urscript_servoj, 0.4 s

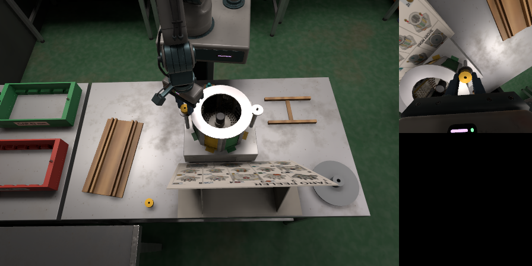R joints 13 21 19 129 -13 31 45, 437 22 205, 0 0 -100, -49 -87 0, 29. Torso joints 595. Base. Camera 826 125 848, -42 -7 -90, -11 99 -3
servoj([0.2333, 0.3668, 0.3318, 2.2538, -0.2274, 0.5492, 0.7842])
rq_move(188)
set_torso([0.595])
set_base([0.000, 0.000, 0.0000])

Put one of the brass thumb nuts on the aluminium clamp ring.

servoj([0.0184, 0.3589, 0.0987, 2.2490, -0.0729, 0.5354, 1.6434])
rq_move(255)
set_torso([0.596])
set_base([0.000, 0.000, -0.0003])
